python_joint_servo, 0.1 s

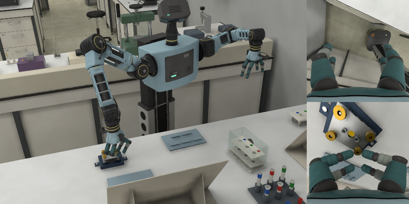R joints 8 133 -58 123 -56 28 61, 273 -494 54, 14 4 -99, -27 96 0, 14, tips 19 -15 109, 19 15 109, -19 15 109, -19 -15 109. L joints 97 110 -77 134 -78 106 -64, 278 402 211, 0 0 -100, 0 -100 0, 112, tips 19 66 131, 19 -66 131, -19 -66 131, -19 66 131. Torso joints 756. Base. Camera 1361 -1053 988, -72 50 -48, 59 81 -4
right.servo_j([0.147, 2.314, -1.006, 2.153, -0.974, 0.488, 1.066])
right.gripper.move(0.014)
right.move_thumb(0.019, -0.015, 0.109)
right.move_index(0.019, 0.015, 0.109)
right.move_middle(-0.019, 0.015, 0.109)
right.move_ring(-0.019, -0.015, 0.109)
left.servo_j([1.695, 1.912, -1.341, 2.335, -1.355, 1.849, -1.121])
left.gripper.move(0.112)
left.move_thumb(0.019, 0.066, 0.131)
left.move_index(0.019, -0.066, 0.131)
left.move_middle(-0.019, -0.066, 0.131)
left.move_ring(-0.019, 0.066, 0.131)
torso.move(0.756)
base.move(0.000, 0.000, 0.000)

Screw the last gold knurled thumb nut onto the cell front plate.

right.servo_j([0.342, 2.223, -1.083, 2.122, -1.044, 0.684, 0.418])
right.move_middle(-0.019, 0.014, 0.109)
left.servo_j([1.695, 1.912, -1.341, 2.336, -1.356, 1.849, -1.121])
